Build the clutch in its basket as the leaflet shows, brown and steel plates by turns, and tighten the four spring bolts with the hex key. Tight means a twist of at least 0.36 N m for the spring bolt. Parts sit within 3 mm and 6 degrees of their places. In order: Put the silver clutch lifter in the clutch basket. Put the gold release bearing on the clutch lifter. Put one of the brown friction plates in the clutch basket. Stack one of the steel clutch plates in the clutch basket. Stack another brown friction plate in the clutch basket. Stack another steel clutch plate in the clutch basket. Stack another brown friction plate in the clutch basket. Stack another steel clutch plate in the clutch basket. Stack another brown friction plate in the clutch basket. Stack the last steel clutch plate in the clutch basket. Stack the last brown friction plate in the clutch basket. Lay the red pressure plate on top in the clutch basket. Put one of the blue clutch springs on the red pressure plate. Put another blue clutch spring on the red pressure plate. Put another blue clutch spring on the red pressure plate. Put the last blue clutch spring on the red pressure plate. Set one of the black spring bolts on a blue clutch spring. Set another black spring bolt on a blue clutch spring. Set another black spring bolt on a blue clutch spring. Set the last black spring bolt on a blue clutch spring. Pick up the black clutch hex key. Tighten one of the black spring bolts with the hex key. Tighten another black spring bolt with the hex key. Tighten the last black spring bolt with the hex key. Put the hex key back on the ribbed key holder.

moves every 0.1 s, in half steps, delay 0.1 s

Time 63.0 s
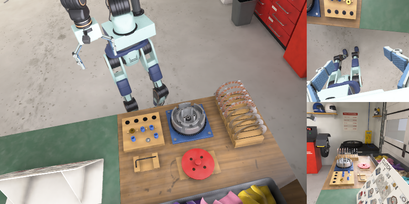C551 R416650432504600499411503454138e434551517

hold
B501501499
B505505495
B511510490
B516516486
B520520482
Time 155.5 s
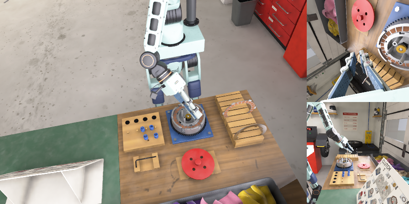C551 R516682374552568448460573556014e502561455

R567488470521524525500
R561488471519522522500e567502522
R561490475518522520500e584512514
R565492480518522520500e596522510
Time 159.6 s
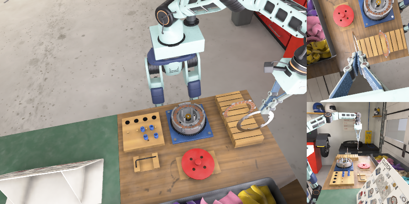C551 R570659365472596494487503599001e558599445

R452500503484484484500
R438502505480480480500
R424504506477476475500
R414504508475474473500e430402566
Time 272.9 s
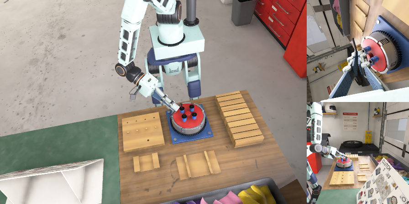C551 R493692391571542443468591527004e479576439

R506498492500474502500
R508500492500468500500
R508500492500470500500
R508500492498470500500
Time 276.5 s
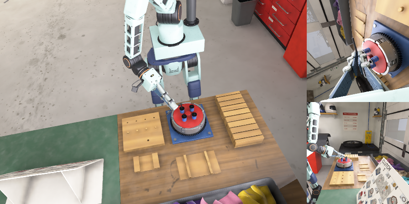C551 R492692393558541430475591533004e479573442

hold
R500502498
R500498498
hold
R502498500
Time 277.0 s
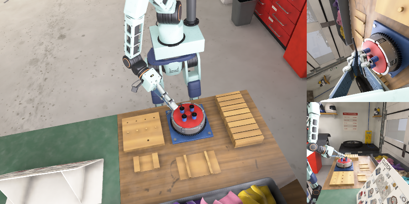C551 R492692393558542430474591533004e479573442

hold
R500502500
R500506500
R500508498
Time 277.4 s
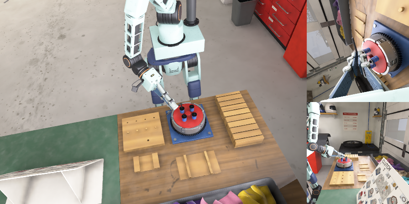C551 R492692393558542430473591533004e479573443

hold
hold
R500502500
R500498500
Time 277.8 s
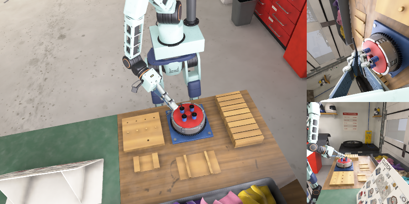C551 R492692393558542430474591533004e479573442

R500498500
R500498500
R500500500
R500502500
R500506500
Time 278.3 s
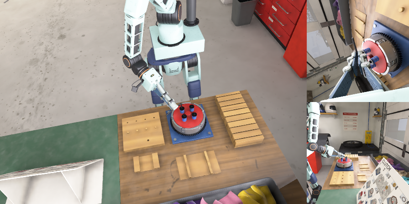C551 R492692393558542430473591533004e479573443

R500506500
R500506500500502502500
hold
hold
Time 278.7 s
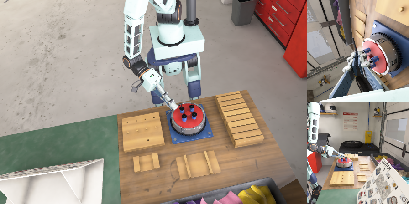C551 R492692393558542430474591533004e479573442

R500502500
R500498500
hold
R500498500
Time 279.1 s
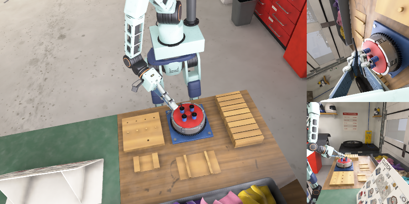C551 R492692393557542430473591533004e479573443

R500500500
R500502500
R500506500
R500508500
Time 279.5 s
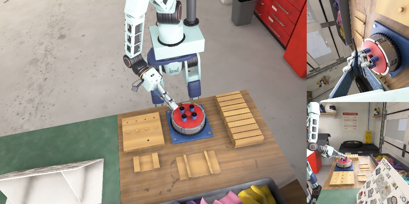C551 R492692393557542430473591533004e479573443

hold
hold
R500502500
R500498500
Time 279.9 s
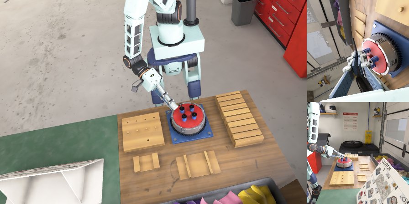C551 R492692393557542429474591533004e479573442

hold
R500498500
R500500500
R500502500
R500506500
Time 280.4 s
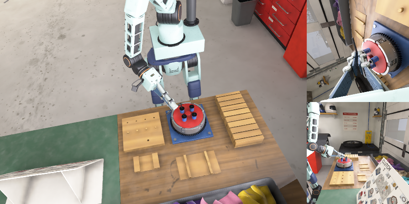C551 R492692393557542430473591533004e479572443

R500508500
hold
hold
R500502500
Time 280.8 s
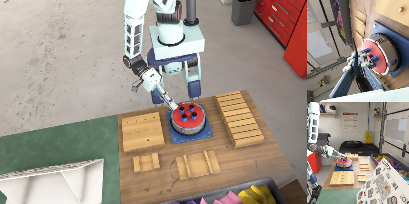C551 R492692393557541429474591533004e479573442

R500498500
hold
R500498500
R500500498
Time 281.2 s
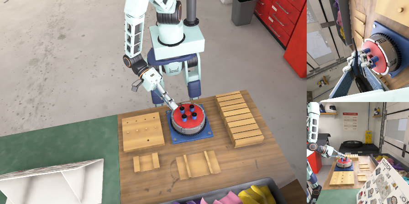C551 R491692393557542430473591533004e479572443

R500502500
R502506500
R500506500
R500508500
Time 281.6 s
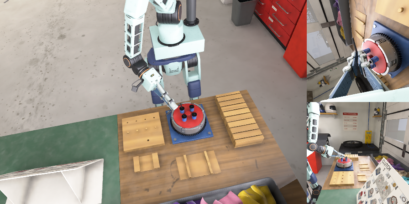C551 R491692393557542429474591533004e479573443

hold
hold
R502502500
R502498500
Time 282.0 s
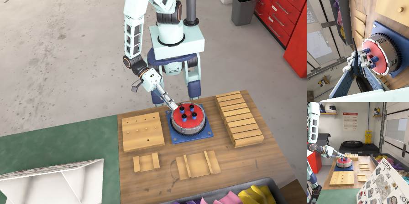C551 R491692393557542429474591533004e479573442

hold
R500498500
R500500500
R500502500
R500506500
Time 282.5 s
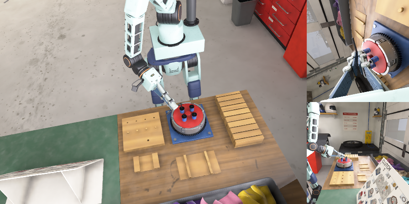C551 R492692393557542430473591533004e479572443

R500508500
hold
hold
R500502500
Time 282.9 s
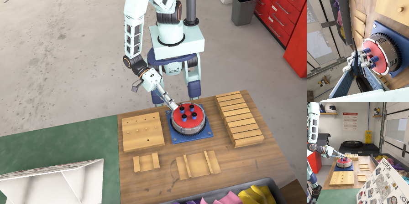C551 R492692393557541429474591533004e479573442

R500498500
hold
R500498500
R500500500
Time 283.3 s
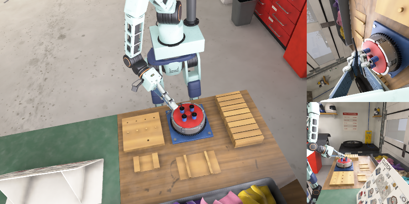C551 R492692393557542430473591533004e479572443

R500502500
R500506500
R500508500
hold
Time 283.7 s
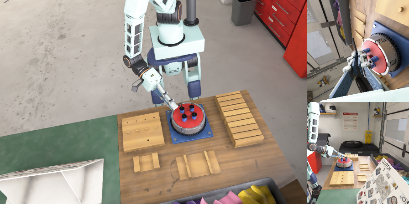C551 R492692393557542429474591533004e479573443

hold
R500502500
R500498500
hold
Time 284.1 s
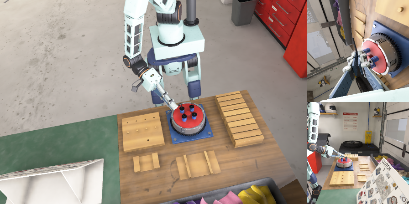C551 R492692393557542430474591533004e479573442

R500498500
R500500498
R500502498
R500506500
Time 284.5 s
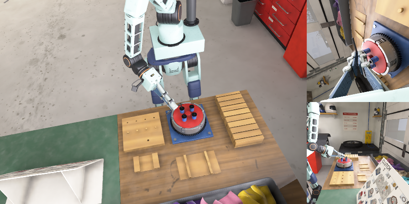C551 R491692393557542430473591533004e479572443

R500506502
hold
hold
R500502500
R500498500
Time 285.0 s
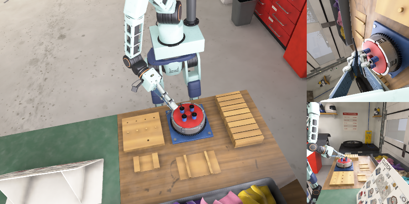C551 R491692393557542429474591533004e479573442

hold
R502498500
hold
R500502500
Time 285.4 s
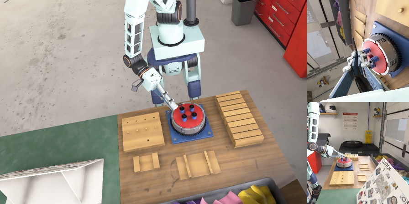C551 R492691393557542430473591533004e479572443

R500506500
R500506500
R500506500
hold
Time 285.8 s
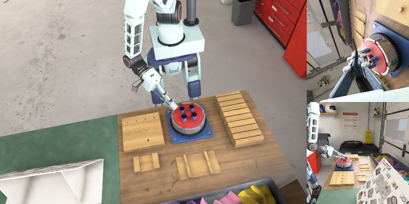C551 R492692393557542429474591533004e479573443

R500506500
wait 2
R500502500
R500498500
R500496500
hold
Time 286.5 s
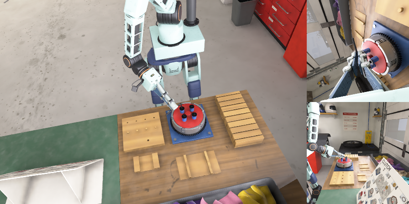C551 R491692393557542430473591533004e479573443

R500500500
R500504500
R500506500
R500506500e502510490
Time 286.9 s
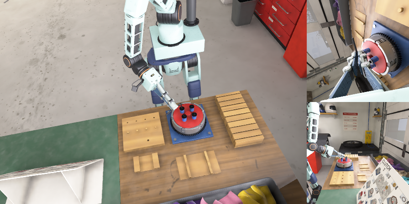C551 R492692393557542430473591533004e479572443

R500508500
hold
hold
R500502500
R500498500
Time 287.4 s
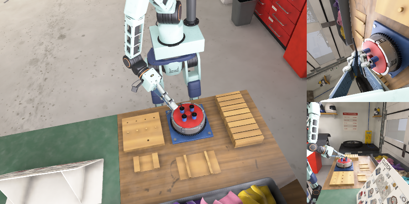C551 R491692393557541429474591533004e479573442

R500496500
hold
R500500500
R500504500
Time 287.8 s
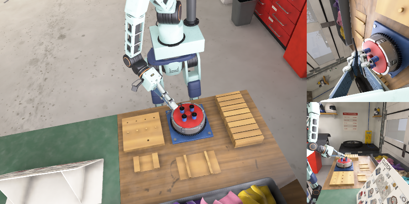C551 R492691393557542430473591533004e480572443

R500506500
R500506500
hold
R500506500
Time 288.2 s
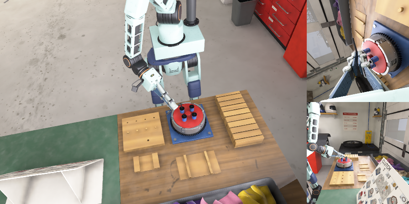C551 R492692393557542429474591533004e479573442

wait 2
R500502500
R500498500
R500496500
hold
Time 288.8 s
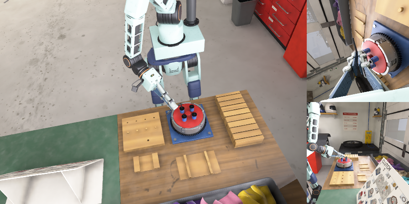C551 R492692393557542430473591533004e480573442

R500500500
R500504500
R500506500
R500506500
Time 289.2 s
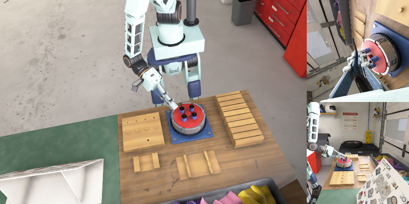C551 R492692393557542430473591533004e480573443

hold
R500506500
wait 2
R500502500
R500498500500498502500
